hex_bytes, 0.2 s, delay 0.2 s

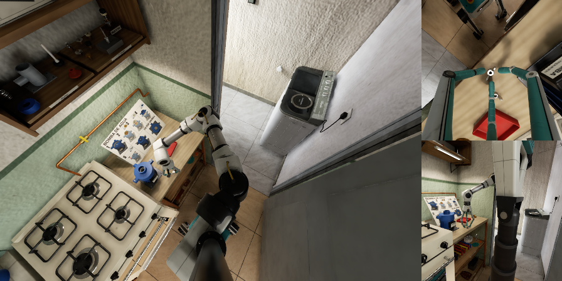R -282 1158 337, 0 100 0, -97 0 26, 34, tips 0 -24 200, 21 12 200, -20 11 200. Base. Camera 1982, 0 89 46, 100 0 0

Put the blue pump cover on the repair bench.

80D809665800800800D0A800800800800800800800800800800800800
